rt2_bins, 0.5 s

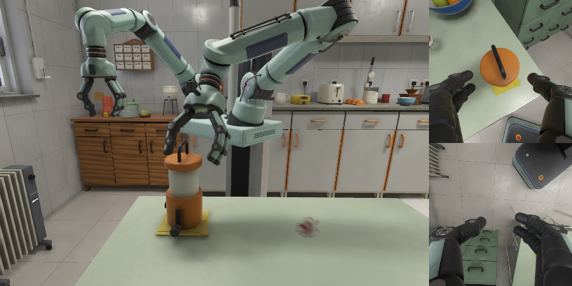R 642 -13 255, -1 1 -100, -71 70 1, 58, tips 0 -41 176, 15 39 178, -15 40 178. L 585 411 182, 49 17 -85, 33 -94 0, 111, tips 0 68 176, 15 -66 178, -15 -66 178. Camera 928 851 345, -67 -70 -25, -72 69 0

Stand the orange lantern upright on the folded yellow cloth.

0 128 128 128 128 128 128 159 128 128 128 128 128 128 128 128 128 101 118 183 128 128 128 67 128 128 128 128 128 128 128 128 128
